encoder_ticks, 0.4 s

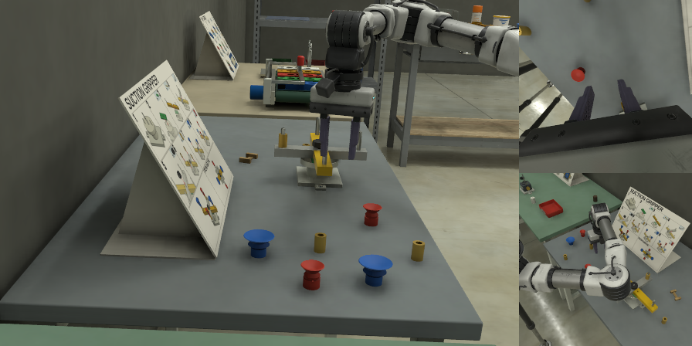R joints 35 97 -86 122 -82 90 -8, 606 184 137, 0 0 -100, 100 9 0, 42. Torso joints 630. Base. Camera 352 1271 452, 34 -89 -31, -93 -36 3
2441,3151,1071,3433,1115,3071,1960,42,630,0,0,2048

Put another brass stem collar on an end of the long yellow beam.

2317,3151,1046,3379,1103,3056,2029,42,630,0,0,2048
